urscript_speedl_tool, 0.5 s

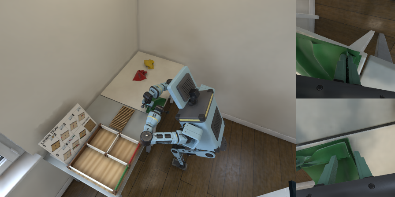R 52 1337 988, 5 99 9, -91 0 42, 36. L 166 1355 936, 11 91 41, -40 41 -82, 3. Base. Camera 2191, 3 77 64, 100 -4 0

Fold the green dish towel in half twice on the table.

speedl(in_tool([-0.002, 0.001, -0.012, 0.00, 0.00, 0.00]), a=5) # right
rq_move(171) # right
speedl(in_tool([0.000, 0.000, 0.000, 0.00, 0.00, 0.00]), a=5) # left
rq_move(255) # left
set_base([0.000, 0.000, 0.000])
